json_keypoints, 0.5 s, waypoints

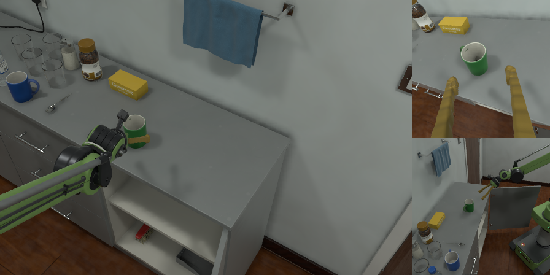R 648 -364 938, 70 -24 -67, -33 -94 0, 96. Camera -288 -367 1893, 67 -18 -72, -22 -97 3
{"arm": {"points": [564.3, -334.7, 1019.3, 666.9, -309.4, 938.2, 629.0, -418.8, 938.6]}}

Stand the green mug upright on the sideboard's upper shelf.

{"arm": {"points": [581.7, -333.4, 1024.3, 683.9, -302.8, 944.4, 651.5, -414.2, 944.5]}}
